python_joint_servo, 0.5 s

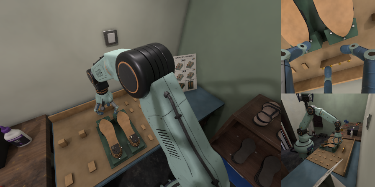R joints -11 31 86 -1 57 -27, 532 102 122, -1 0 -100, 78 62 -1, 69, tips 0 -51 147, 33 19 141, -34 19 141. Torso joints 280. Base. Camera 43 167 676, 63 -38 -68, -52 -86 0
arm.servo_j([-0.185, 0.538, 1.500, -0.024, 0.989, -0.477])
arm.gripper.move(0.069)
arm.move_thumb(0.000, -0.051, 0.147)
arm.move_index(0.033, 0.019, 0.141)
arm.move_middle(-0.034, 0.019, 0.141)
torso.move(0.280)
base.move(0.000, 0.000, 0.000)

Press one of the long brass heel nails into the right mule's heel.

arm.servo_j([-0.133, 0.796, 1.114, -0.019, 1.109, -0.390])
arm.gripper.move(0.033)
arm.move_thumb(0.000, -0.027, 0.132)
arm.move_index(0.019, 0.010, 0.132)
arm.move_middle(-0.019, 0.010, 0.132)
